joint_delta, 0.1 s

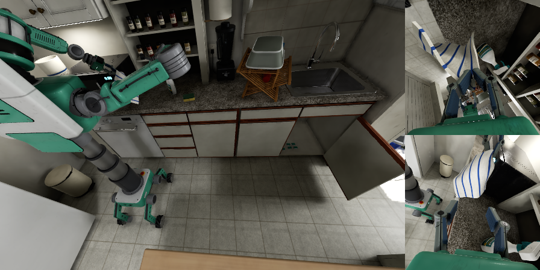R joints 157 70 19 115 -19 -50 -96, 433 -314 1181, 14 82 -55, 96 1 26, 59. L joints 153 -7 39 109 10 -8 117, 466 -91 1193, 37 -52 -77, 93 15 34, 3. Torso joints 407. Base. Camera -465 -813 1581, 65 14 -75, 8 -99 -12

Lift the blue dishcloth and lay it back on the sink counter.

R499498500499499499501500 L500501500500500500499497 B500500500
